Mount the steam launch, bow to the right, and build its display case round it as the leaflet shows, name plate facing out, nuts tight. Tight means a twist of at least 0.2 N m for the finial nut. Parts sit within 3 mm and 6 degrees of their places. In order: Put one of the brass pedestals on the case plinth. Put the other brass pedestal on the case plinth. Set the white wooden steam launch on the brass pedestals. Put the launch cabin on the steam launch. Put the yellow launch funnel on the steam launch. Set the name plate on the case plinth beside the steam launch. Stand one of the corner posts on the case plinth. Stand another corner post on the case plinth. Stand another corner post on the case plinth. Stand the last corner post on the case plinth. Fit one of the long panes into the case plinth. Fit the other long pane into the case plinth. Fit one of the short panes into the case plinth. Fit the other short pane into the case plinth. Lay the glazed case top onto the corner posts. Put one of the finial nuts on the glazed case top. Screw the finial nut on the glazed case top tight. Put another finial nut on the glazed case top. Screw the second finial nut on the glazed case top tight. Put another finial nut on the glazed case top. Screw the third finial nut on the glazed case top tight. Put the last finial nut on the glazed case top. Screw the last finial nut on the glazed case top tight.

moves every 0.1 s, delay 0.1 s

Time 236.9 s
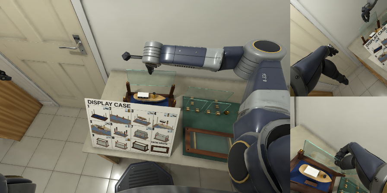C556 R506621369504600503508496600000t515540625i523554625m506555625r490542558l479541553e579562322 L386578303508598520464521409096t515512623i521394624m504394625r487393622l472396602e380589220 E491556

Rt500508498l500499501
R501501499t501512496i499495498m499495497r500501499l500499500
R502504499r500501498l500500499
R502510499500500501500m500494498
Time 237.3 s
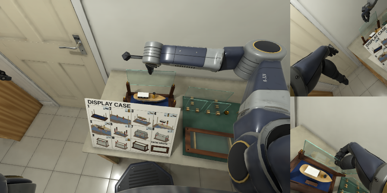C556 R506621369503600503509496600000t515541625i523554625m506555625r490542558l478540553e579562322 L386578303508598520464521409096t515512623i521394624m504394625r487393622l472396602e380589220 E491556

R502516499l500501499
R502524499501500501500
R502531499e497515499
R502534499e496516499
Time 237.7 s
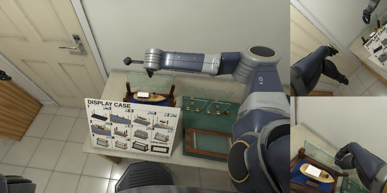C556 R506628369502600504509496600000t515541625i523554625m507555625r490543557l478541552e579567321 L386578303508598520464521409096t515512623i521394624m504394625r487393622l472396602e380589220 E491556

R501534499e494518499
R500530499e496517498
R501524499e497513498
R501517499e497509499
